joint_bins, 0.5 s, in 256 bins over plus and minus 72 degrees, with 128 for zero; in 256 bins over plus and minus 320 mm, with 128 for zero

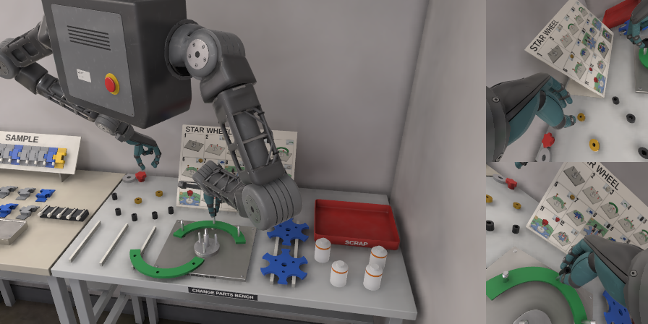R joints -14 40 -60 117 -24 -48 52, 217 -65 71, 1 2 -100, 88 48 2, 10, tips 15 34 124, 24 58 126, 6 59 125, -10 42 56. L joints -41 69 -29 134 -20 -39 68, 220 241 141, 0 -1 -100, -94 34 -1, 25, tips 15 -27 124, 24 -67 126, 7 -67 125, -10 -40 66. Torso joints 640. Base. Camera -622 -822 860, 70 53 -48, 60 -80 0

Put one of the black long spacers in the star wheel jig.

128 127 128 125 127 130 129 0 128 128 128 128 128 128 128 128 128 128 128 128 128 128 128 128 128 128 128 67 128 128 128 128 128 128 128 128 128 128 128 128 128 128 128 128
